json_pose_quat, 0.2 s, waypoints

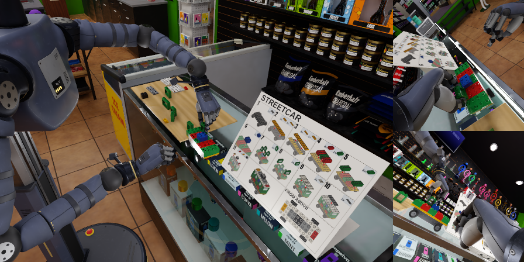R 456 -48 73, 78 37 -50, 45 22 86, 0, tips 21 44 80, 18 47 124, 6 43 74, -10 40 66, -22 39 60. L 563 109 90, -2 -1 -100, -41 91 0, 15, tips 15 -25 124, 15 -67 125, 6 -45 62, -10 -43 56, -22 -42 51. Base. Camera 511 -748 674, 2 82 -58, 100 -3 0
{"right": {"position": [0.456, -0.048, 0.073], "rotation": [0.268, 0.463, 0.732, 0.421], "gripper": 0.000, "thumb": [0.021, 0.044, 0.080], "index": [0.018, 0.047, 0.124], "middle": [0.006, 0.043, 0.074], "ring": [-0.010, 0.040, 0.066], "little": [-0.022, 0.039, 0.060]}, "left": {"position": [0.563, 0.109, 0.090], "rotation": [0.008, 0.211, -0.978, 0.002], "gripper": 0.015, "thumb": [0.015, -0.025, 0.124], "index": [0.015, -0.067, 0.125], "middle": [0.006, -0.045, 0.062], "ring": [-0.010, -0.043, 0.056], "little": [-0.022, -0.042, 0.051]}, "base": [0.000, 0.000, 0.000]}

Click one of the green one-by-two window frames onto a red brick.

{"right": {"thumb": [0.021, 0.045, 0.080], "index": [0.017, 0.047, 0.124]}, "left": {"position": [0.563, 0.110, 0.090], "gripper": 0.000, "thumb": [0.016, -0.042, 0.119], "index": [0.018, -0.050, 0.120], "middle": [0.006, -0.045, 0.063], "ring": [-0.010, -0.042, 0.056], "little": [-0.021, -0.041, 0.052]}}
